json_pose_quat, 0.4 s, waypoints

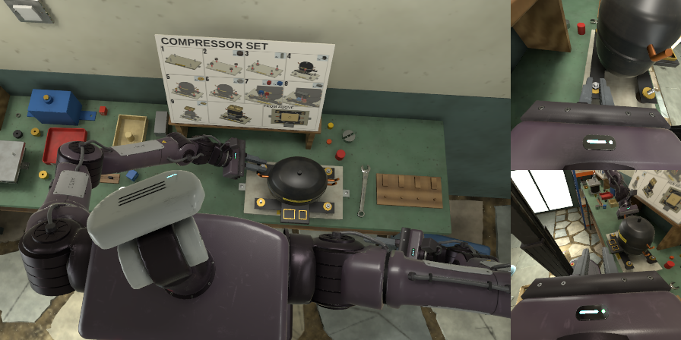R 175 -368 250, 19 90 -40, 98 -21 0, 24. L 439 -101 57, 1 -85 -53, -100 -1 0, 12. Base. Camera -10 -103 1339, 32 2 -95, 5 -100 0
{"right": {"position": [0.175, -0.368, 0.250], "rotation": [0.344, -0.650, -0.528, -0.425], "gripper": 0.024}, "left": {"position": [0.439, -0.101, 0.057], "rotation": [0.342, 0.622, -0.615, 0.343], "gripper": 0.012}, "base": [0.000, 0.000, 0.000]}

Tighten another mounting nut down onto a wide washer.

{"left": {"position": [0.438, -0.102, 0.057], "rotation": [0.343, 0.624, -0.613, 0.343], "gripper": 0.027}}
